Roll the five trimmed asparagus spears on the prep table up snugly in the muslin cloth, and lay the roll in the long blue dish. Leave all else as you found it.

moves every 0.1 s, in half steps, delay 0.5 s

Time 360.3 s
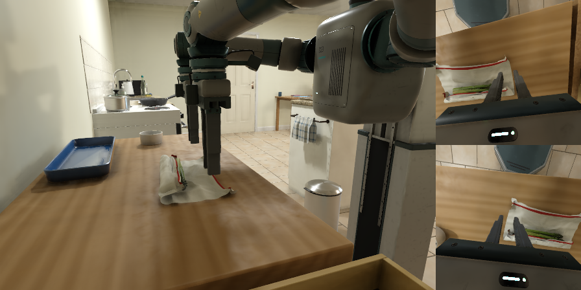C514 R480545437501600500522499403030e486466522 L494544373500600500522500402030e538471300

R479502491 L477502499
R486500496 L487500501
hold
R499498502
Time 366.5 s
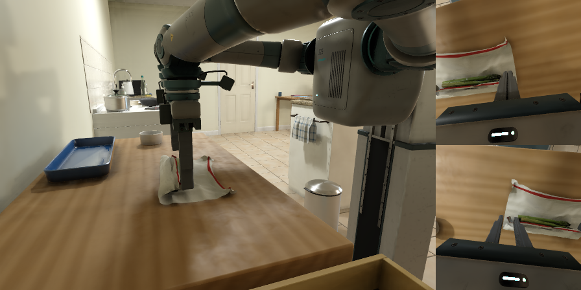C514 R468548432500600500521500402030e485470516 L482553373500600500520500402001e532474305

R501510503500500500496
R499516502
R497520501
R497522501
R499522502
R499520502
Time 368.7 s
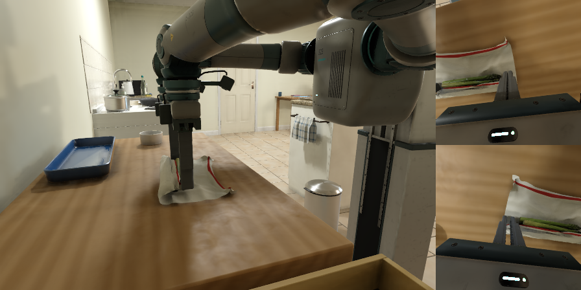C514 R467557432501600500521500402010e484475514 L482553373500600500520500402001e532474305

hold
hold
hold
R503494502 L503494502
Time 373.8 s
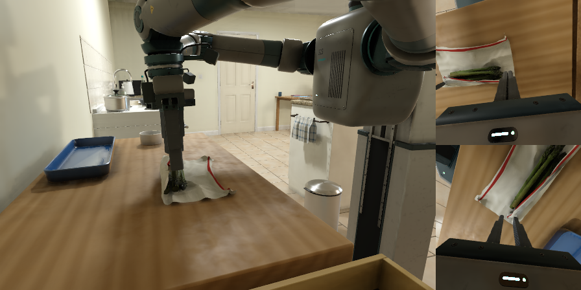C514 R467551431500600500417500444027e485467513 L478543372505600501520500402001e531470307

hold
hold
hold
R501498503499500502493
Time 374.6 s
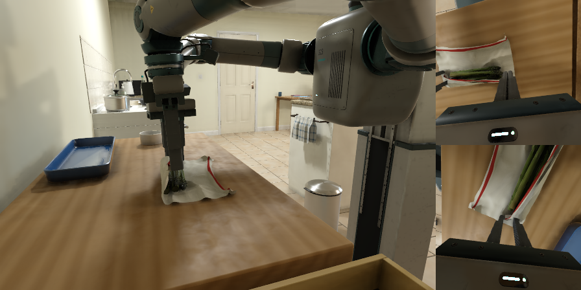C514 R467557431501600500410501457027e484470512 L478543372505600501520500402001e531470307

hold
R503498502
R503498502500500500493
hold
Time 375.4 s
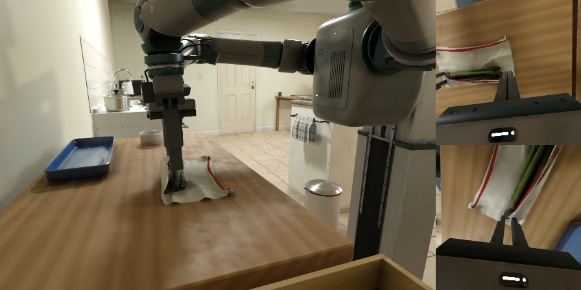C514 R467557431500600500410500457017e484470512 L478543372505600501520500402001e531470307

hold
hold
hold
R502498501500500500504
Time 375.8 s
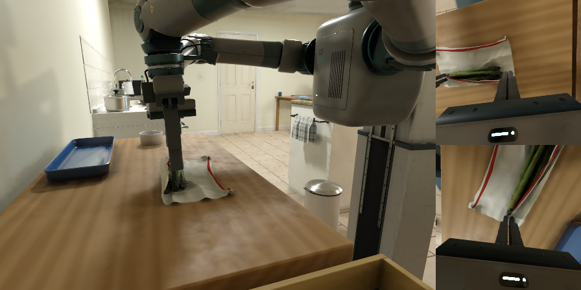C514 R467557431500600500410500457005e484470512 L478543372505600501520500402001e531470307

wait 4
R501488503499502502500
R499480504
R498472506500504500500
R498470506500504500500 L500496500
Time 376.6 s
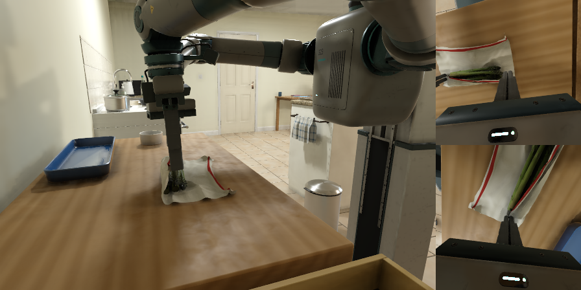C514 R467557431501600500410501457002e484470512 L478543372505600501520500402001e531470307

R497470505500504500500 L497494501
R497472505500504500500 L497494501
R494472501500506500500 L497492501501500498500
R491470499500506500500 L497490501502500497500
R485470497500508500500 L494488498502500494500
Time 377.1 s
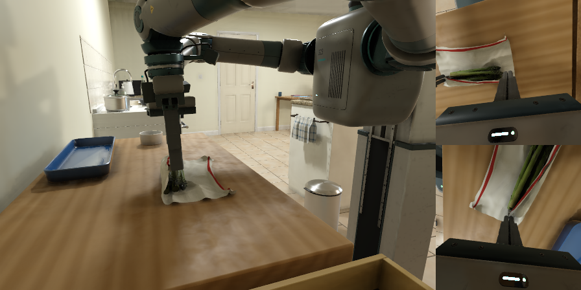C514 R467555431500600500409500458002e484469513 L478543372505600501520500402001e531470307

R481472497500508500500 L492488497
R476476496500508500500 L489490498501500496500
R474480495500508500500 L488492497501500496500
R473486494499508502500 L483496496502500494500
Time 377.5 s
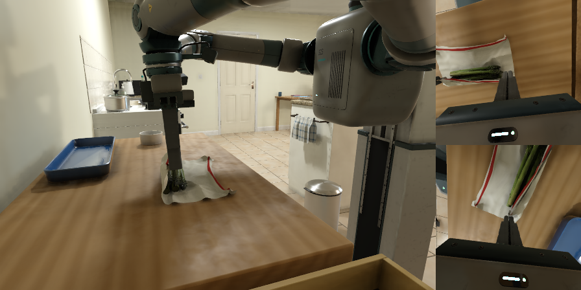C514 R466550432500600500408500461002e485466513 L477542371506600501520500402001e530470307

R473494494499508502500 L480500494503500492500
R470498494499508502500 L474502492503500492500
R468502493500508500500 L469504492502500494500e478504522
R467502492500508500500 L468506491500500493500e476502525
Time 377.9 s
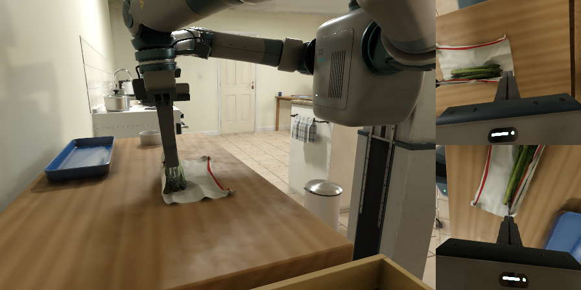C514 R463546431501600500406500465002e485464512 L476541371508600502520501402001e530470308

R468504491500508500500 L468508491500500493500
R468506493499506502500 L468512491502500494500
R468510493499506502500 L468516491502500494500
R470516494 L469520492502500494500
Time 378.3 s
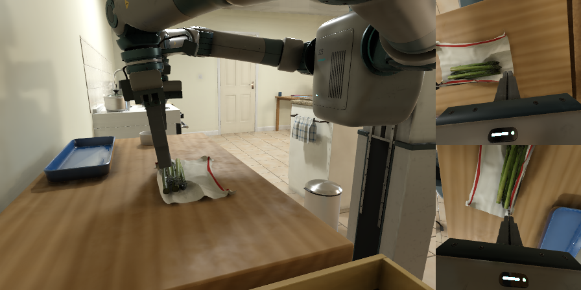C514 R458545429500600500405500470002e485465509 L472541369513599504520501402001e527470310

R470520494499504502500 L472522491502500494500
R474522495 L476524493502500494500
R478522497502504501500 L480524494502500494500
R484522499 L483526496501500496500
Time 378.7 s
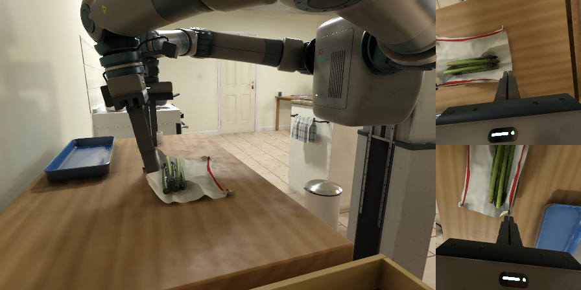C514 R452545427501600500403501474002e485466505 L466542367517598505520501402001e524471314

R487520498 L486524496499500497500
R490518501 L487522498499500497500
R492516502499500502500 L488520497
R493516503 L489520498
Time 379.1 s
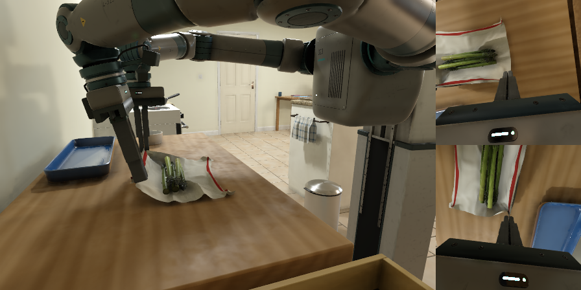C514 R446549426500600499403500476002e484469502 L461546365521597506520502402001e520474318

R494516501 L491518499501500498500
R494516501 L496518499
R497516501 L497516501499500497500
R499510502
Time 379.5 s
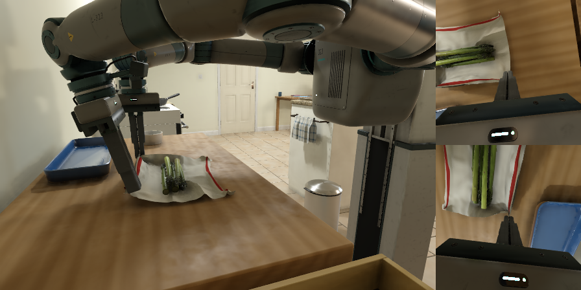C514 R444553425500600500403501477002e484472499 L458551364524597507520502402001e517477320

L502504501
L502500501500500500500
hold
hold
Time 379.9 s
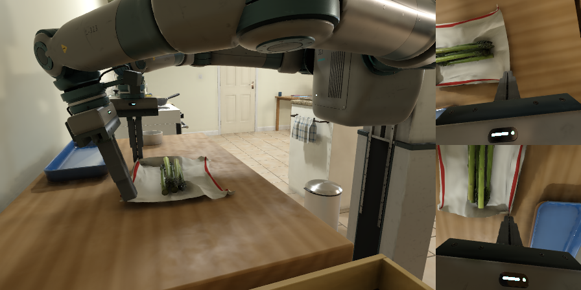C514 R442556425500600500403500477002e484474499 L456554364526596508520502402001e516479322

R502500501500500500514 L503500499500500500514
R501502503500500500510 L503504495500500500511
L504504493
R502500501500500500506 L504502493500500500504
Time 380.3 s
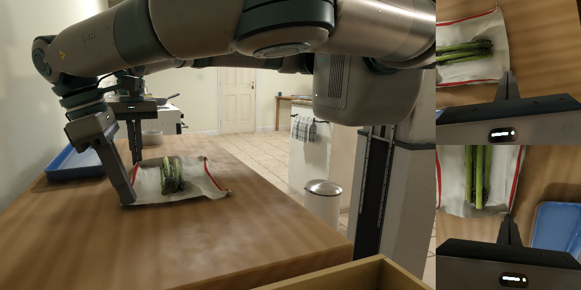C514 R442557425500600500403500477002e484475498 L456556364527596507520502402001e515480323

L504500493
R503498502498500499505 L503498492500500500510
L503498492
R502496504 L504494493
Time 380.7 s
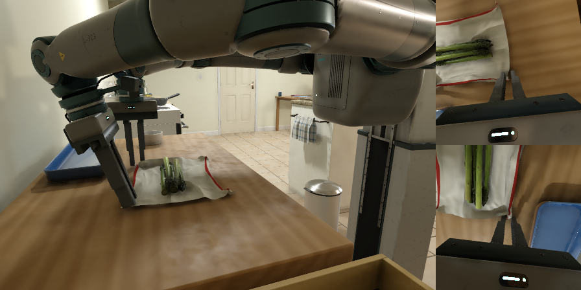C514 R442558425500600500403500477015e484475498 L456557363527596507520502402015e515481323

R502488504500500500500e501502496 L507478497499502504500e503484495
R502478504e502486494 L507460500499508509505
R502466504e502480494 L507452504498514513500
R502458508500500500505 L510456507500520514500
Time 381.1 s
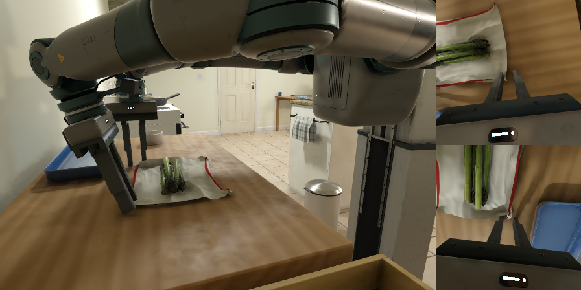C514 R442558425500600500403500477026e484475498 L456557362527596508520502402027e516481322

R502460511 L512464511501526513500
R500464514500498500497 L512472515503528509505
R502470518 L510478521503530507500
R505474525500496500500 L509482526503532507500
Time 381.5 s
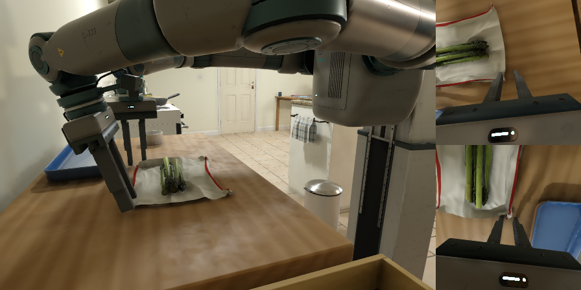C514 R442557425501600500403501477026e484475499 L457555361525597507519502402032e517479320

R507476533500496500500 L512482529503532507500
R505478539500494500500 L511482531503532507505
R505480547 L511486534503532507500
R507482550500496500500 L510488536503532507503
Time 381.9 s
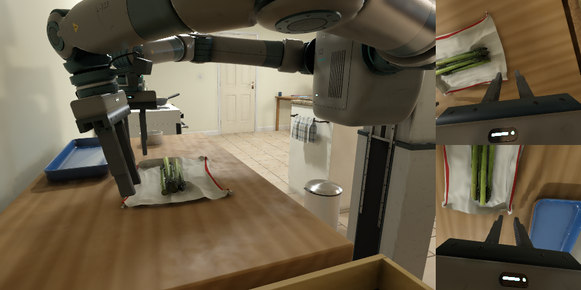C514 R441550427501600500403500477030e484470500 L458548362518598505505504400037e520475317

R508484553500496500500 L509492537503532507500
R508486553500496500500 L511492538503532507500
R507490550500496500500 L511492538503532507500
R506494549 L511492538503532507505
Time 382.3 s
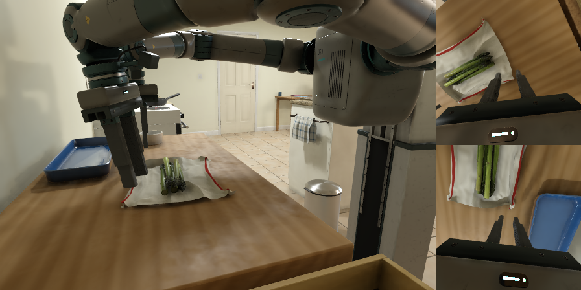C514 R442546431500600500403500475028e484468505 L460546366515599503486505401042e521473317

R506496545500498500500 L511492538503532507500e492494512
R504496544 L510494536503532507500
R506498545 L510494536501532506500
R506500545 L511496534502532504504
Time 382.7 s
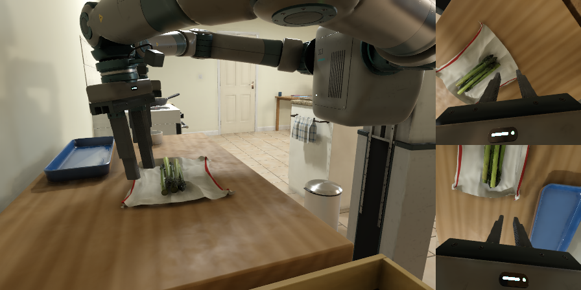C514 R443544440500600500404500472028e485466513 L461544372512599502468506406045e520473318

R507504543 L511498534501532503500
R506506538 L513500535501532503500
R506506531 L512500537501532503500
R506504523 L515502539501532503504
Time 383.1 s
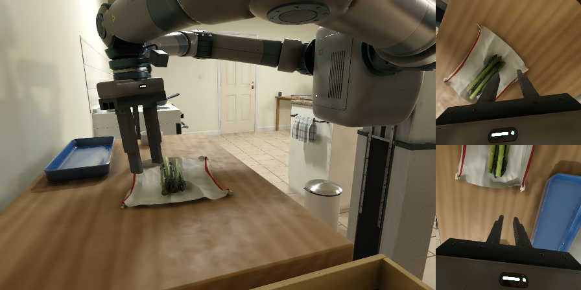C514 R443543447500600500404500471028e486465521 L462544378508600502450505413050e519472319

R504502515 L516504537501532503500
L516504537501532503500
L517506536501532503500
L517506536501532503504
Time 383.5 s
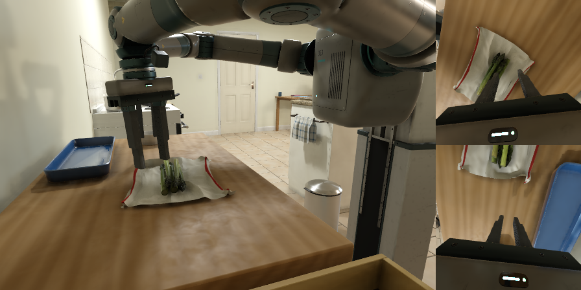C514 R444544454500600500404500471028e487466527 L464543384506600501435505425054e518472321

L516506534501532503500
L512506532501532503500e488500518
Re499496494 L511506527501532503500
L509508523501532503504
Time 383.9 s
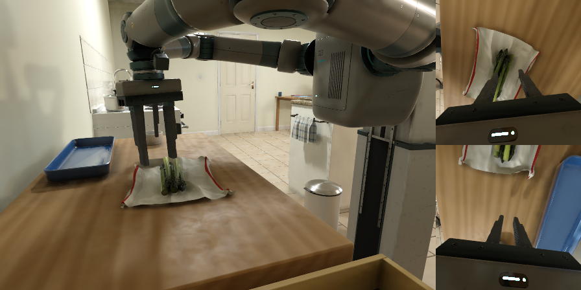C514 R444545457500600500404500471028e488466530 L466544390504600500421503438058e516473323

L508508517501532503500
L506512516501532503500
L503516509501526503500
L503522507502518501500
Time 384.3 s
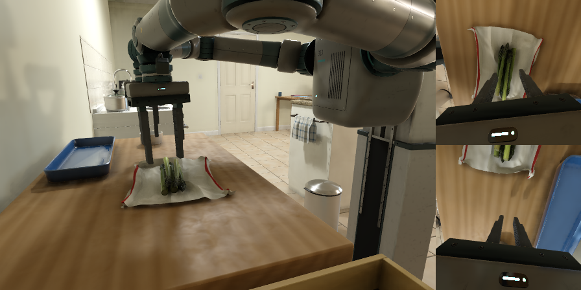C514 R444545457500600500404500471028e488466530 L468545396503600499411502454062e514474326

L502524504
L502522501
L500516500
hold
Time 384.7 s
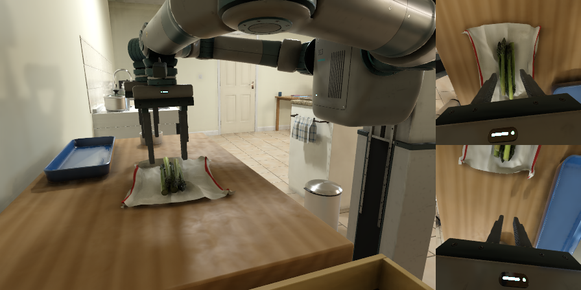C514 R444545457500600500404500471028e488465530 L469547399501600499404501472066e513474327

hold
hold
hold
L504498501
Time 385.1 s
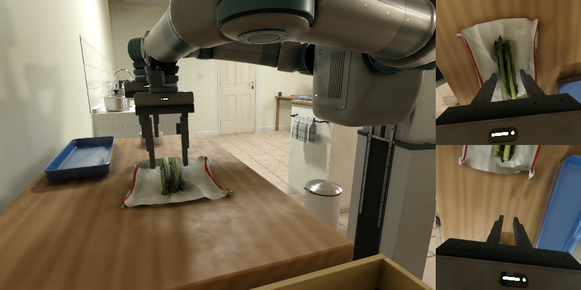C514 R444545457500600500404500471028e488465530 L469551400501600500402501480066e512476327

L507500500499500502503
L510502499
L511504498500500500497
L508506498
L506508499500498500497
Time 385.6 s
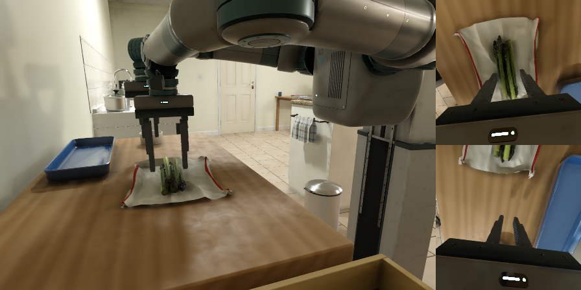C514 R444545457500600500404500471028e488465530 L469553400501600500402501480066e512477327

L504510501
L504512501
L502514501
L502514501
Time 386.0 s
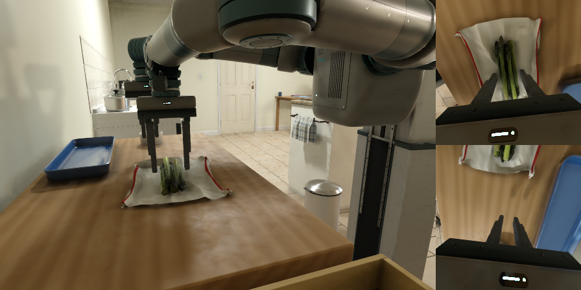C514 R444545457500600500404500471028e488465530 L470553399500600500402500480066e513477327

L502512501
L503510499
hold
hold
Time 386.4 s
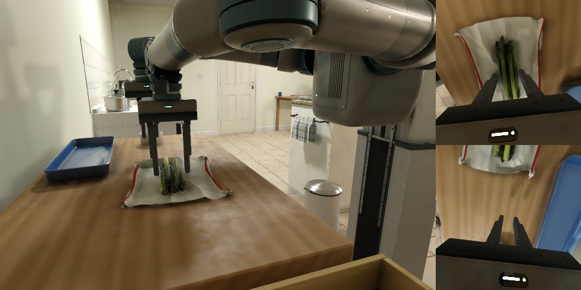C514 R444545457500600500404500471028e488465530 L470555399500600500402500479063e513478327

hold
L502498501500500500497
hold
hold
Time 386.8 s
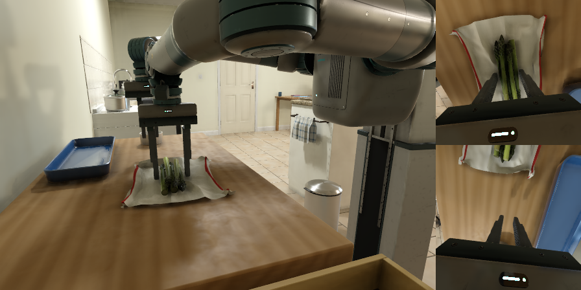C514 R444545457500600500404500471028e488465530 L470558399500600500402500479063e513480327

hold
L503498499500500500497
hold
hold
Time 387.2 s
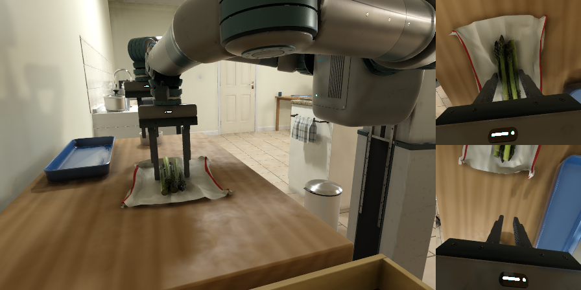C514 R444545457500600500404500471028e488465530 L470558399500600500402500479060e513480327

hold
L502498501500500500497
hold
L502498501500500500497
hold
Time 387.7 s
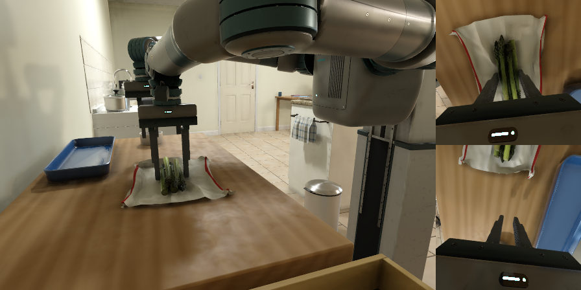C514 R444545457500600500404500471028e488465530 L470558399501600500402500479057e513480327

L502498501500500500497
hold
L502498501500500500497
hold
